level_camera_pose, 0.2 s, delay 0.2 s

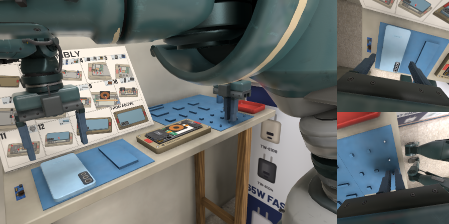R 188 249 669, 0 100 0, 61 0 -79, 12. L -244 197 414, 0 100 0, 80 0 61, 92. Base. Camera 271, -2 31 95, 100 6 0
R547562417500600500561500421012 L439549354500600500580500561092 B500500500

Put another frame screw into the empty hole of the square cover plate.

R547563417
